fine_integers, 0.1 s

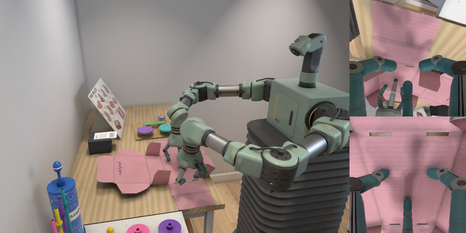R 538 -123 18, -1 0 -100, -89 46 1, 76, tips 0 -45 146, 41 23 147, -40 23 146. L 543 112 90, 1 -27 -96, 70 69 -19, 42, tips 0 29 132, 25 -15 132, -25 -14 132. Base. Camera 726 923 677, -15 -91 -38, -99 17 -1
53789,-12316,1750,16306,-26804,-80,7595,0,-4540,14641,4065,2311,14656,-3974,2271,14649,54331,11216,8958,11292,27821,-3793,4174,0,2909,13186,2481,-1455,13224,-2497,-1428,13224,0,0,0

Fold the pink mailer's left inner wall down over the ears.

53715,-12266,1169,16279,-26821,7,8005,0,-4536,14675,3956,2593,14676,-4478,2447,14749,54790,10867,9620,6195,29887,-3934,4306,0,2938,13200,2563,-1536,13250,-2587,-1468,13257,1,-3,-4
